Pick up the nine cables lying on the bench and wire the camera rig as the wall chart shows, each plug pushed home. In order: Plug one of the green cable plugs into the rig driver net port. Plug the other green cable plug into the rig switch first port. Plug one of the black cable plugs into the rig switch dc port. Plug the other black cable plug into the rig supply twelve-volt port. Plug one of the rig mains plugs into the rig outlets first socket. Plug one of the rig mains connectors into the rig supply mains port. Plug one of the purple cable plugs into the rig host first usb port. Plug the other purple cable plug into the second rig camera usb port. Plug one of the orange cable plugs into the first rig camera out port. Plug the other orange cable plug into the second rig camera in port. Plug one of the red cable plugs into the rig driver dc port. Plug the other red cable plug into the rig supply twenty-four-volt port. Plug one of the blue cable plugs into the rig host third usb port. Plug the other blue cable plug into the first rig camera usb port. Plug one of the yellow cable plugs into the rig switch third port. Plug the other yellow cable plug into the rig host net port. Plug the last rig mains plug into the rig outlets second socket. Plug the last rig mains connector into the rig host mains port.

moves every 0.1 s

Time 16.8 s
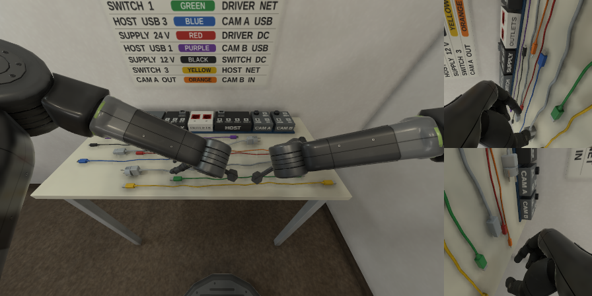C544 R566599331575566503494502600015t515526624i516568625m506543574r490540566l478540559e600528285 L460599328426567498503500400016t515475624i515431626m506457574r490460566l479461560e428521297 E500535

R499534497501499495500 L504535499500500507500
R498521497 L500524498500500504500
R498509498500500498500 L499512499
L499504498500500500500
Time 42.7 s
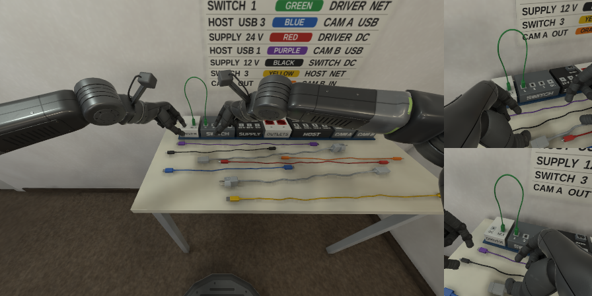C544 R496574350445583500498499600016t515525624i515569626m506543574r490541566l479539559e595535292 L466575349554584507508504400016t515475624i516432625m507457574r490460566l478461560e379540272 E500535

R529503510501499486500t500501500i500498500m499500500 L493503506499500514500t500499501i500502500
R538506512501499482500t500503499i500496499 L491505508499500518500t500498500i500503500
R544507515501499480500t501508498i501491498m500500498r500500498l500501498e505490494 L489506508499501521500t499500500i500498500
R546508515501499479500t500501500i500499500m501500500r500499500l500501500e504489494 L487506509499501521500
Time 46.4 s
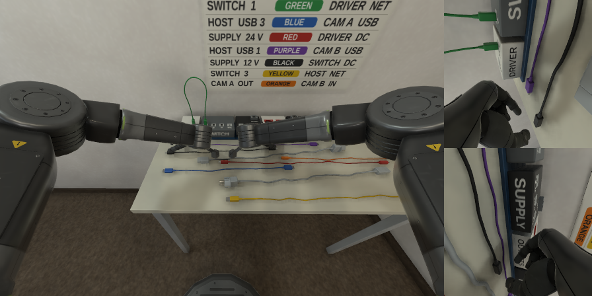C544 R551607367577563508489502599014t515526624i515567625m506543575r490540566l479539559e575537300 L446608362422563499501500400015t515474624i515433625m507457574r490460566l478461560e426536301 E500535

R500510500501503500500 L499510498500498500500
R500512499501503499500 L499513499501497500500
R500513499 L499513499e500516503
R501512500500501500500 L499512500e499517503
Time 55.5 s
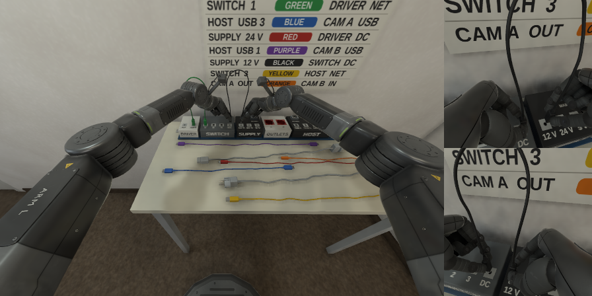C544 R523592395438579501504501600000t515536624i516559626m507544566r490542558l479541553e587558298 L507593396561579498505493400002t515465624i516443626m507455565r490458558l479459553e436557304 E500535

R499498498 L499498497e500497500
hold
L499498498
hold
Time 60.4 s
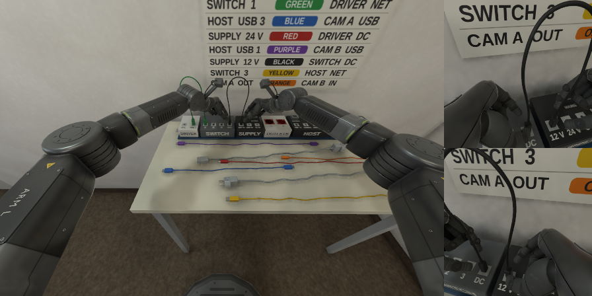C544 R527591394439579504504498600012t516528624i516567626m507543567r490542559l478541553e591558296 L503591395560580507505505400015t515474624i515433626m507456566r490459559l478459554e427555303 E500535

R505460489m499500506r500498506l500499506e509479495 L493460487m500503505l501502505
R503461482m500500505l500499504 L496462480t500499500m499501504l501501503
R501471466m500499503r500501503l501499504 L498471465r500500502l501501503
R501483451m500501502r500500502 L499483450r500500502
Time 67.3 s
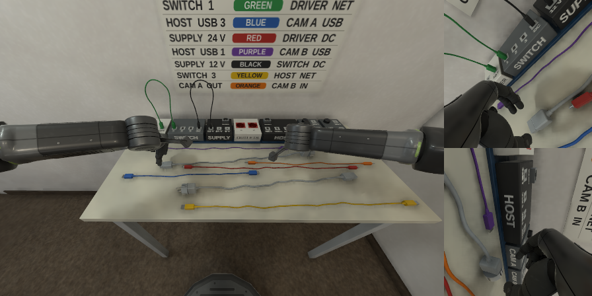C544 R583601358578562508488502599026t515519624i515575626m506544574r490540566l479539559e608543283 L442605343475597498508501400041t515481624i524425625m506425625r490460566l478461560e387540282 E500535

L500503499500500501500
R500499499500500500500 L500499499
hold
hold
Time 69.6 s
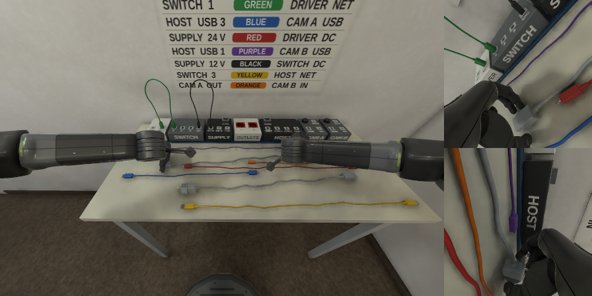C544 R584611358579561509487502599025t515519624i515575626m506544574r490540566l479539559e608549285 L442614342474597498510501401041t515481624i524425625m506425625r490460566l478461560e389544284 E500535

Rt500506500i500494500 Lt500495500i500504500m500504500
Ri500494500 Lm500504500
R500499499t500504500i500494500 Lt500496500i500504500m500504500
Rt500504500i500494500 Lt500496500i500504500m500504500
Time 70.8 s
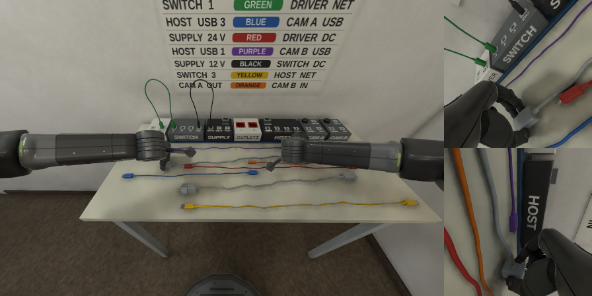C544 R584611358579561509487502599008t515529624i516560625m506544572r490540564l479539557e608549285 L442614342474597498510501401021t515471624i524435625m507435625r490460565l479461559e389544284 E500535

Rt502524492i504478491m500500497r500500497l501501498 Lt502477492i498510497m499510496
Rm500500497r500500497l501501498 Lr500500497l501500497
Rm500500497l500500498 Lt502478492i498512496m499512495r500500497l501500497
Rt503523492m500500497r500500497l500500498 Lt502479493i499513496
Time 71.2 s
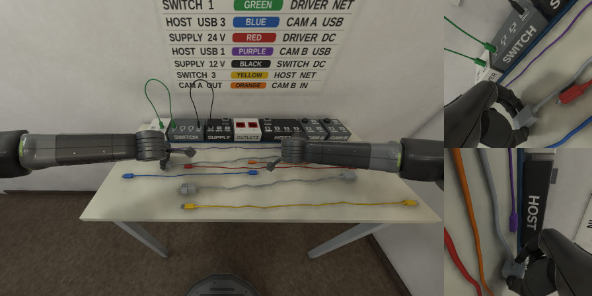C544 R584611358579561509487502599008t515529624i516560625m506544568r490540561l479540555e608549285 L442614342474597498510501401019t515469624i523435625m506436625r490460561l479461555e389544284 E500535

Lr500500497l500500498
Rm500500497r500501497l500501498 Lr500500497l500500498
hold
R500497499m500500497l500501498 L500497499r500499498l500499498
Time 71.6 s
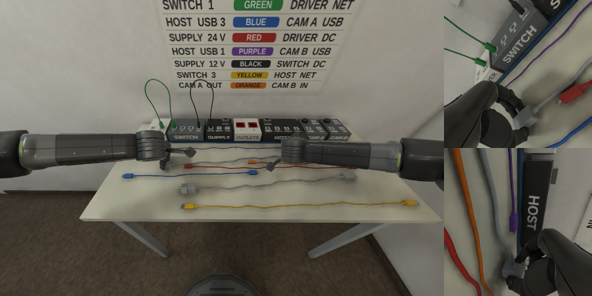C544 R584611358579561509487502599008t515529624i516560625m506544565r490541558l479541552e608549285 L442614342474597498510501401019t515470624i524435625m506436625r491460558l479461553e389544284 E500535

R499494499m500500497r500501498 L500494499
R499489499500500501500 L500489499
R498484498500500502500e501491498 L501484499500500499500r499499499l500499499
R497481495500500505500m500501500r499502499l500501499e505489494 L502481499500500495500
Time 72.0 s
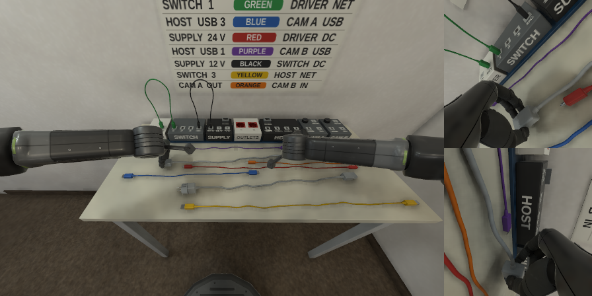C544 R583607357578562509487502599008t515529624i516560625m506544563r490542556l478541551e608547284 L443610342475597498510501401019t515470624i524435625m506436625r490459557l479459552e388542283 E500535

R496479492500500509500e510489489 L503479498500501490500
R496479489499501515500 L503478497501501485500t503478492r500499499l500499499
R496477488499501518500 L503478496501501482500
R495477486499502521500 L504478495501501480500
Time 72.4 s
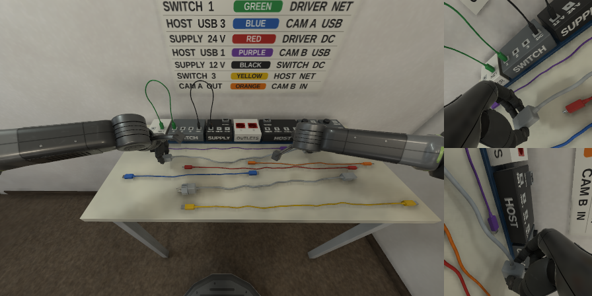C544 R581600354564576508488500599008t515529624i516560625m506545563r490543556l478542550e614544279 L445602342495600499509500400019t515470624i524435625m506436625r490458556l478458551e383542277 E500535

R494476485499502521500 L506477495501501479500
R491477483498501521500 L507476495502501478500
R490476483498501521500 L508477494502501478500
R489476482498501521500 L509477494501501479500
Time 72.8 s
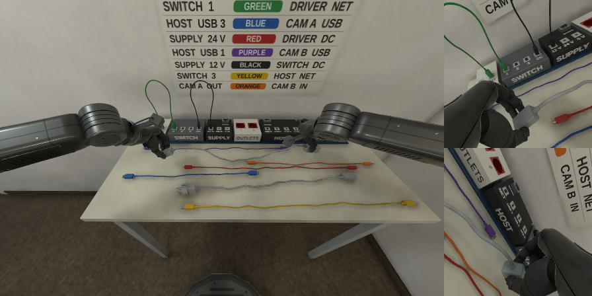C544 R577592348540592505490499599008t515529624i516560625m506545563r490543556l478542550e621543270 L449593340523597501508500400019t515470624i524435625m506436625r490458556l478458551e375544269 E500535

R488475482499502522500e514495478 L510477494501501479500
R488476481499502521500 L511477495501501479500e489503483
R488476481499501521500 L512479494501502479500e490504484
R490479483499501518500 L510482495501502481500e493503487
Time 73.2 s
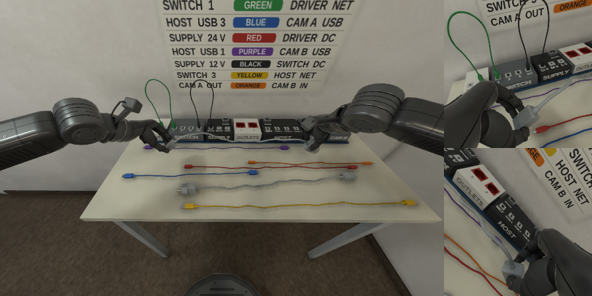C544 R572583341513599503492498600008t515529624i516560625m506545563r490543556l478542550e626541262 L454584338549587502505499400019t516470624i524435625m506436625r490458556l478458551e371545262 E500535

R493484488499501514500 L507486497501501485500e495505491
R496490492499501509500 L504491499501500491500
R498495496 L502496499500500496500
hold
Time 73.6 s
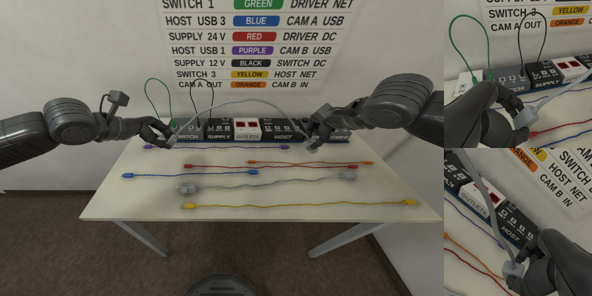C544 R570579338502600502493498600008t516529624i516560625m506545563r490543556l478542550e628542257 L456581338558581502505499400019t516470624i524435625m506436625r490458556l478458551e370546259 E500535

L500499499
hold
hold
hold
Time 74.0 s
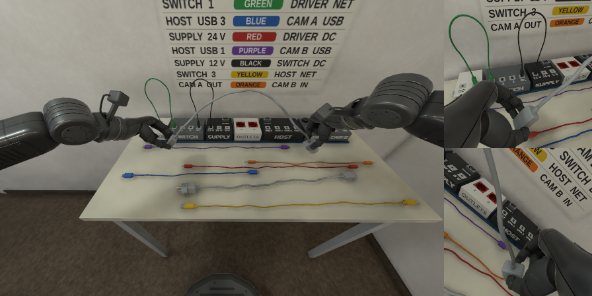C544 R570579338503600502493498600008t516529624i516560625m506545563r490543556l478542550e628542257 L456581338558581502505499400019t516470624i524435625m506436625r490458556l478458551e370546259 E500535

hold
hold
hold
hold
hold
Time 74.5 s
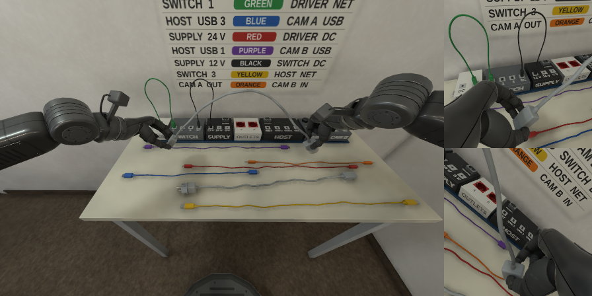C544 R570580338503600502493498600008t516529624i516560625m506545563r490543556l478542550e628542257 L456581338558581502505499400019t516470624i524435625m506436625r490458556l478458551e370546259 E500535

B502508500
B505522500
B508538501
B510549501
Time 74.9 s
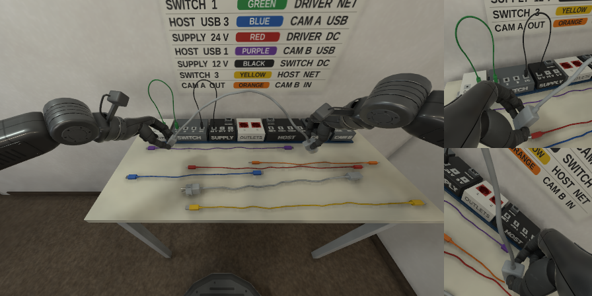C544 R569580338502600502493498600008t516529624i516560625m506545563r490543556l478542550e625542258 L455581338558582502505499400019t516470624i524435625m506436625r490458556l478458551e367546259 E500535

B511555502
B510552501
B508542501
B505526500
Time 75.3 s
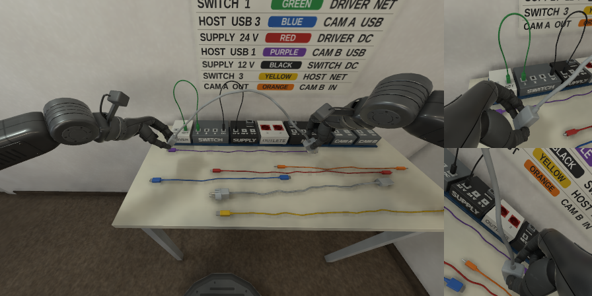C545 R570579338503600502493498600008t516529624i516560625m506545563r490543556l478542550e630542257 L457581338559581502505499400019t516470624i524435625m506436625r490458556l478458551e372546259 E500535

R506500498
hold
hold
hold
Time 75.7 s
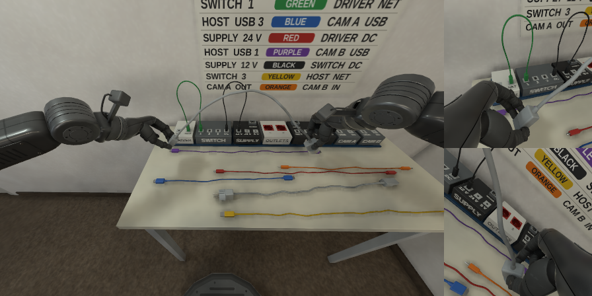C544 R570580338502600502493498600008t516529624i516560625m506545563r490543556l478542550e627542257 L457580338558581502504499400019t516470624i524435625m506436625r490458556l478458551e369546259 E500535

hold
hold
hold
hold
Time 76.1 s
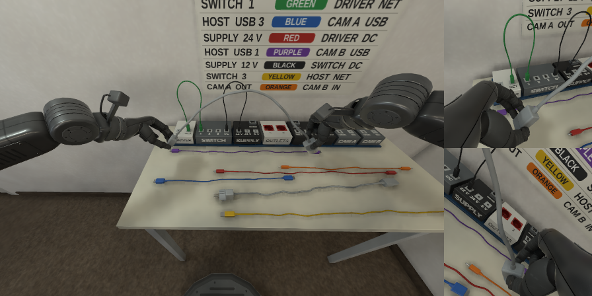C544 R570580338503600502493498600008t516529624i516560625m506545563r490543556l478542550e628542257 L456581338558581502505499400019t516470624i524435625m506436625r490458556l478458551e370546259 E500535

R500498500501503501500t503524492 L504499499
R498497503502507502500 L507500500500500498500
R496495506504512504500 L513501500501500497500
R494493509505516505500 L517501500501500496500
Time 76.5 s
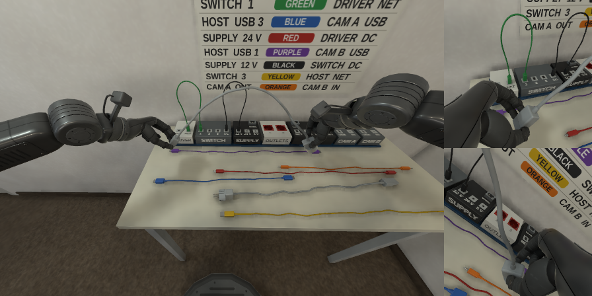C544 R569579339500600505502495600008t516530624i516560625m506545563r490543556l478542550e627542259 L459581338560580502505499400019t516470624i524435625m506436625r490458556l478458551e370546260 E500535

R493492509506518506500 L521501500501501496500
R492492509506519507500 L521500501501501495500
R492492509507519507500 L522501502501501495500
R492492510507520506500 L521501503501500495500
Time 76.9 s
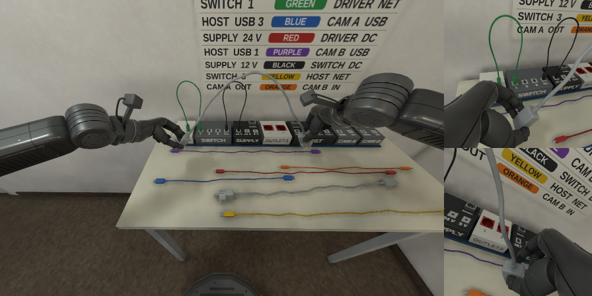C544 R566576344493599513527489596008t516530624i516560625m506545563r490543556l478542550e624541263 L467582339565576502504500400019t516470624i524435625m506436625r490458556l478458551e373547265 E500535

R493492511506520506500 L521501502501500496500
R493492511506519506500e487492517 L521500502501500496500
R493492510506519507500 L521500502501501495500t501478493m500511496r500499500
R494491509507519506500 L522500502501501495500
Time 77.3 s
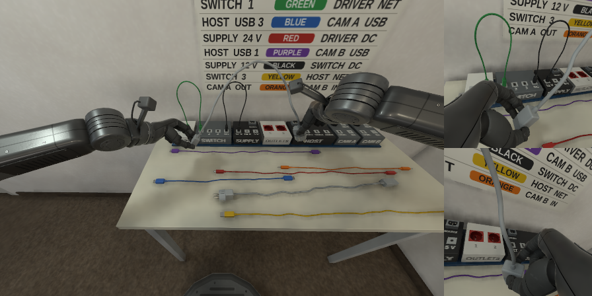C544 R564574348490597524552485584008t516530624i516560625m506545563r490543556l478542550e620538270 L476582340569572502503501400019t516470624i524435625m506436625r490458556l478458551e376549270 E500535

R493492509506520506500 L521501502501500495500e509502513
R493492510506519506500 L521501502501500496500
R492492510506519507500 L521501502501500495500
R493491510507520507500 L522500502501500495500
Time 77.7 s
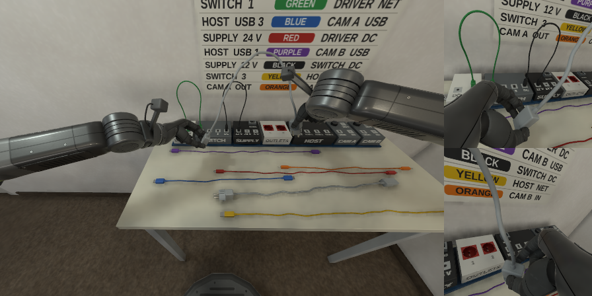C544 R561571353489593534573484567008t516530624i516560625m506545563r490543556l478542550e614537277 L484583341573568503503501400019t515470624i524436625m507436625r490457556l478458551e380550275 E500535

R493491510506520506500e479493519 L521500502501500495500
R492492510506519506500 L520500502501501496500
R492492510506519506500 L519503502501501496500
R492492510506519506500 L520503502501500495500
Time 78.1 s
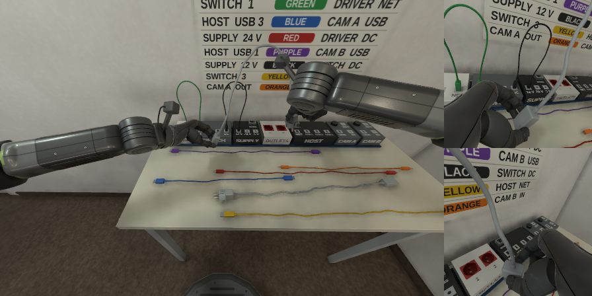C544 R559568357492589544589487544008t516530624i516560625m506545563r490543556l478542550e606535284 L492583342577563503502502400019t515470624i524436625m507436625r490457556l478458551e384553280 E500535

R492492510506519506500 L521503502501500495500
R491492510506519506500 L522502502502500495500
R492492510507519506500e474496516 L521501501502501496500
R493493511506519506500 L521502500501500496500e514510511
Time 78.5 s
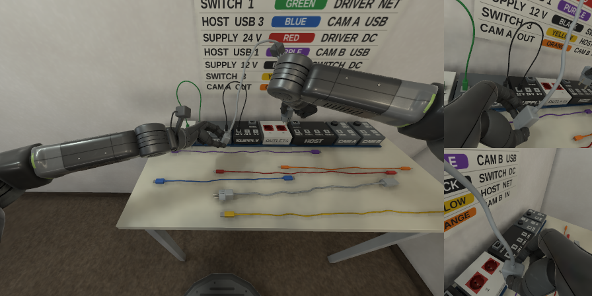C545 R556565361497585553598492519008t516530624i516561625m506545563r490543556l478542550e597534290 L500585343581558504502504400019t515470624i524436625m507436625r490457556l478458551e389558285 E500535

R495495517506516506500 L522502500501500496500t503478492
R496498524504512504500 L522503501501500496500
R499502535502507502500 L522506502501501496500
R500505542501503501500 L520507503
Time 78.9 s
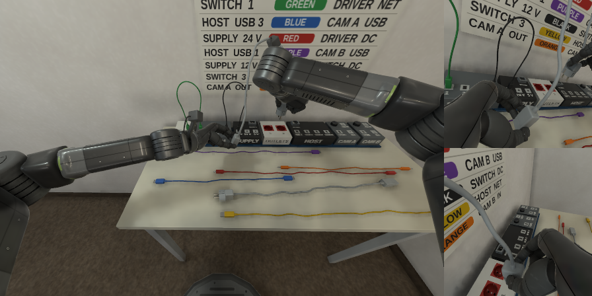C544 R554565371502582558600497501008t516530624i516561625m506545563r490543556l478542550e587535295 L509586344584554504502505400019t516470624i524436625m507437625r490457556l478458551e395563289 E500535

R501508542i504479492 L518507502501500498500
R500511534 L514505501501500498500
R500514521 L509503500
R499517509t504522492i500477491e493508504 L505500499
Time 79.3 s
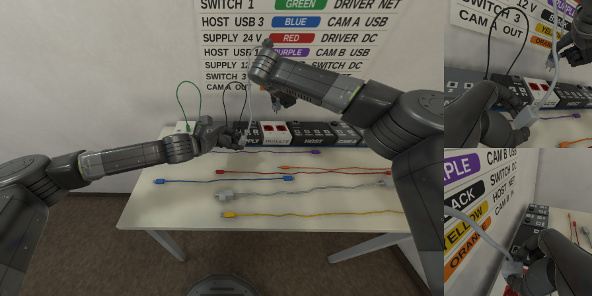C545 R554569385502582558600498500007t514531624i521561626m506545563r490543556l478542550e579539299 L515589345586552504501505400019t516470624i524436625m507437625r490457556l478458551e400568291 E500535

R500520501e499508502
R500520499t506522492i499476490
R501521498
R500521498
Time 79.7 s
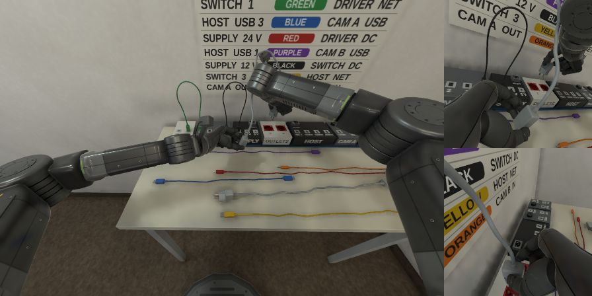C544 R554578386502581558600498500007t516531624i516562626m506545563r490543556l478542550e579542300 L515589345586552504501505400019t516470624i524436625m507437625r490457556l478458551e400568291 E500535

R500520498t505522492i504477491
R500519499
R500515499
R500510499
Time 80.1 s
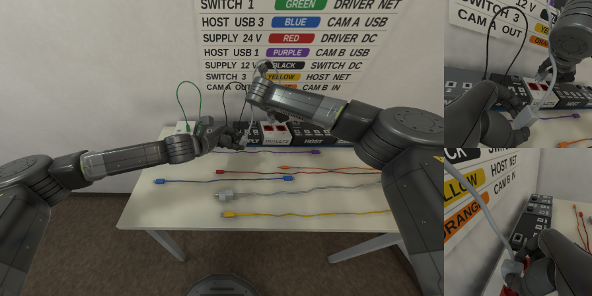C544 R554586385502581558600498500007t519531624i518562626m506545563r490543556l478542550e580546300 L515589345586552504501505400019t516470624i524436625m507437625r490457556l478458551e400568291 E500535

hold
R500500498
hold
hold
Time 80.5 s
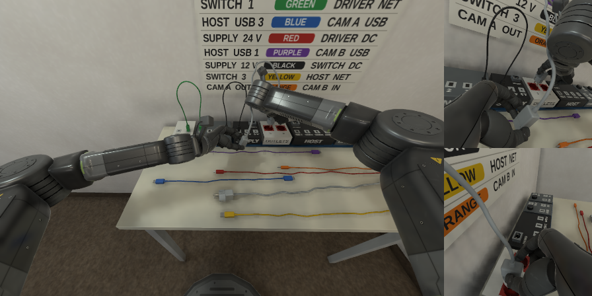C544 R554587385502581558600498500007t519531624i518562626m506545563r490543556l478542550e580547300 L515589345586552504501505400019t516470624i524436625m507437625r490457556l478458551e400568291 E500535

R500499499
hold
R499499499500500499500
R497500499500500498500
R496502499500501496500
R496503499501501495500
